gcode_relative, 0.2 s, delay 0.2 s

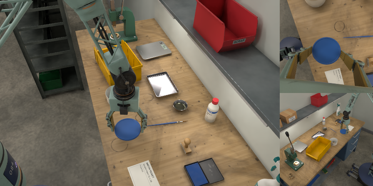R 670 21 82, 1 0 -100, 93 -37 1, 129. Camera 521 -649 1007, 21 67 -71, 95 -31 -1

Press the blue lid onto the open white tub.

G91 G1 X2.0 Y42.5 Z5.4 A-0.1 B0.0 C0.3 S119.1
